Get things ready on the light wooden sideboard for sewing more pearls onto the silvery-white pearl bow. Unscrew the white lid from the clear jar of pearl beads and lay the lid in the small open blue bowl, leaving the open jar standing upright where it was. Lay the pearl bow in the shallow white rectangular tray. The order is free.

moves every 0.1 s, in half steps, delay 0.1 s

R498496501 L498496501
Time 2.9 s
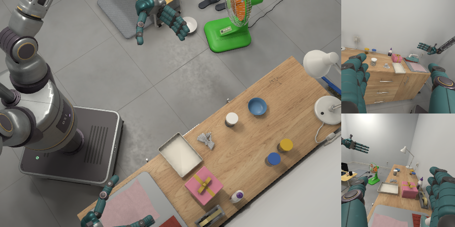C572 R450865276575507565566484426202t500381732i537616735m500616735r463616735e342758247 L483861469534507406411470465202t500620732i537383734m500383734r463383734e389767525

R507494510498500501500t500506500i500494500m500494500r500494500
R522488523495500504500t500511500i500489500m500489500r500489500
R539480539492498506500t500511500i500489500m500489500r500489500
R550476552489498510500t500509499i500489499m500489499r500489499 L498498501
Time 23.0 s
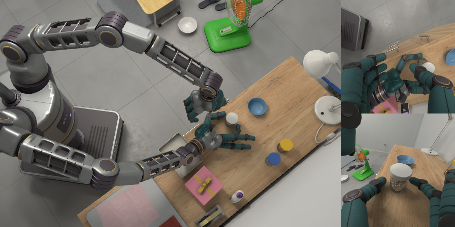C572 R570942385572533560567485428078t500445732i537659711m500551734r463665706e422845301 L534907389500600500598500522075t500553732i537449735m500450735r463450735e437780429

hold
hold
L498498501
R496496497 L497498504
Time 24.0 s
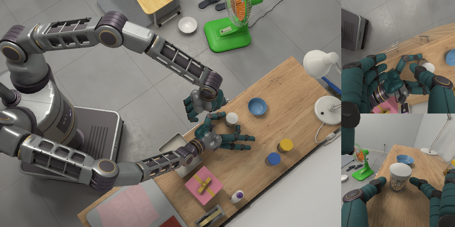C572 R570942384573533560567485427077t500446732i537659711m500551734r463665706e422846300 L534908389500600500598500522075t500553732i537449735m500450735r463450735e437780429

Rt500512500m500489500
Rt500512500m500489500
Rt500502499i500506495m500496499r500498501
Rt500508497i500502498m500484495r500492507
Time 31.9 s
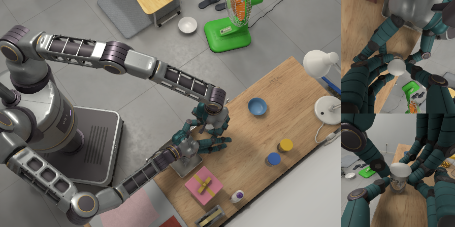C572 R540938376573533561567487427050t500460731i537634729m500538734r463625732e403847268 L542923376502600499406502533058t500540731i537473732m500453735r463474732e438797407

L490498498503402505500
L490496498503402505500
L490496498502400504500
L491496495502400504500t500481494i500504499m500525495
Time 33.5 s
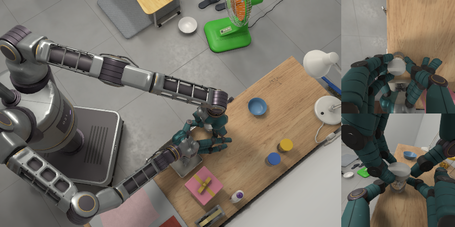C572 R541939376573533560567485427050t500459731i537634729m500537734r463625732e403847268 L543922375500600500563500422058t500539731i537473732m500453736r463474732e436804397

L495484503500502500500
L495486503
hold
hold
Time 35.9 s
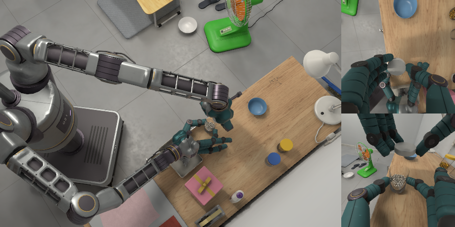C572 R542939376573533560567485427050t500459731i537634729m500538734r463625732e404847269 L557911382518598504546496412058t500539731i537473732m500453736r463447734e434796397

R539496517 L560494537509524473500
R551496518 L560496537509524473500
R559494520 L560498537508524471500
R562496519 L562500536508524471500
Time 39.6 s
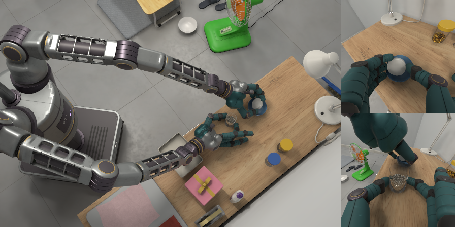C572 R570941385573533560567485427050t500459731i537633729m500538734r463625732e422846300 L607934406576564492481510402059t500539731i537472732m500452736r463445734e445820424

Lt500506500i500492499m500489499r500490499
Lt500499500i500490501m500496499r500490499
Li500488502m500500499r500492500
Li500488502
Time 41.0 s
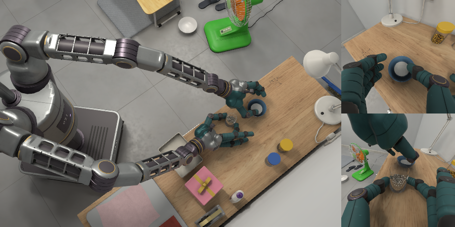C572 R570942385573533560567485427053t500458731i537634729m500540734r463625732e422846300 L606929406577564492481510402078t500544732i537451735m500438735r463428734e444811424

R485492492t500498500i500496503m500501500 L460428515
R472488480t500494500i500507496m500505500r500513493 L449426523
R460482468t500486500i500515490m500513500r500522488 L440422527
R453476463499500503500t500485500i500525482m500515500r500526484 L438426528
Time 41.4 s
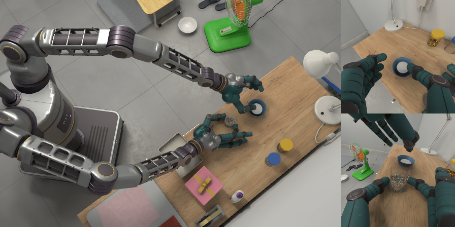C572 R568941383573533560566485427058t500456731i537633730m500542734r463627731e420846295 L599917409577563492482510402078t500544732i537451735m500438735r463428734e441794427

R449458460498502510500t500490500i500519486m500510500r500521486 L443438525
R448442461497502517500i500512491m500504500r500517487 L452450521
R452430466494502525500i500508494r500512491 L462460518
R456426474493502528500r500508493e510338506 L469466515
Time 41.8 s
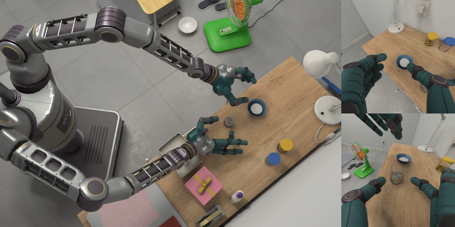C572 R557932373572541557566489425084t500443731i537650718m500555734r463658712e412832277 L586902414577563492482510402078t500544732i537451735m500438735r463428734e434772434

R462428481493504526500i500506495 L481478511
R463436484492502524500i500507494r500502498 L491490504
R468446489493502521500
R477446489494502519500i500506494
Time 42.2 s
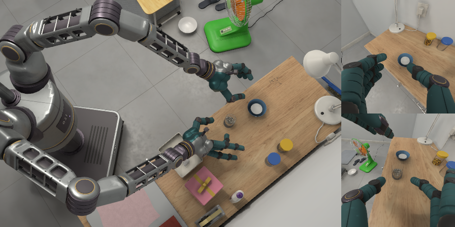C572 R549919368565555552564497424084t500443731i537657713m500555734r463663707e413799283 L583899416576564492481510402078t500544732i537451735m500438735r463428734e432769435

R480468487494500514500i500506494
R491480495i500506494
Ri500506494
Ri500506494 L499496498
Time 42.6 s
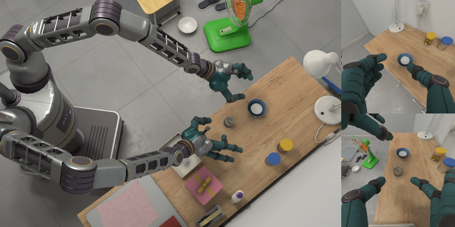C572 R547914365561561550563500423084t500443731i537658712m500555734r463664706e414786292 L583899416576564492481509402078t500544732i537451735m500438735r463428734e433769435

R498496501498500501500i500506494
Ri500507494
Ri500507494
L498494501
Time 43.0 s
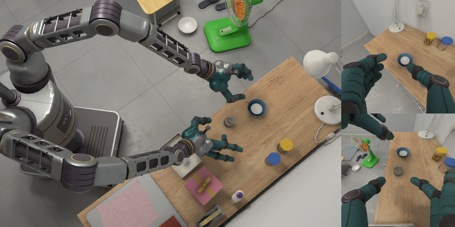C572 R547914366561562550564500423084t500442731i537659711m500555734r463664706e414785294 L583899416576564492481510402078t500544732i537451735m500438735r463428734e432769435

Ri500503497
R498496501
hold
Ri500504496
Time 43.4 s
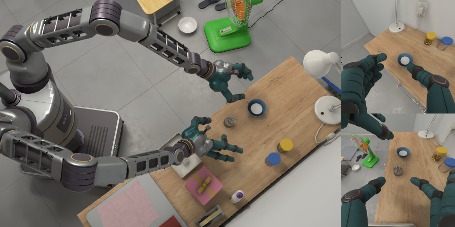C572 R547914366561562550564500423084t500443731i537661709m500555734r463664706e415785294 L583899416576564492481510402078t500544732i537451735m500438735r463428734e432769435

R496496500
hold
hold
hold
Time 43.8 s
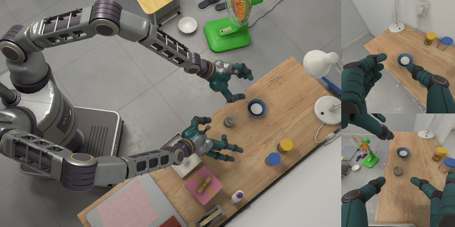C572 R547914366561562550564499423084t500442731i537661710m500555734r463664706e414785294 L583899416576564492481510402078t500544732i537451735m500438735r463428734e432769435

hold
hold
hold
hold
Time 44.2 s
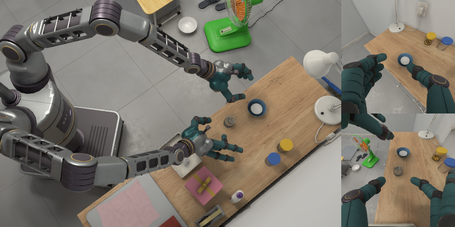C572 R547914366561562550564500423084t500443731i537661710m500555734r463664706e414785294 L583899416576564492481510402078t500544732i537451735m500438735r463428734e432769435

hold
hold
hold
hold
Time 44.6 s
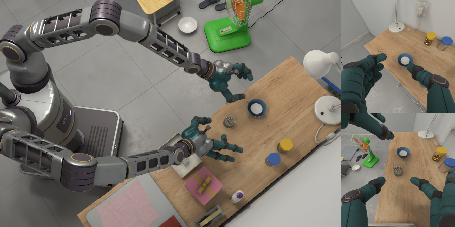C572 R547914366561562550564500423084t500442731i537661710m500555734r463664706e414785294 L583899416576564492481510402078t500544732i537451735m500438735r463428734e432769435

done
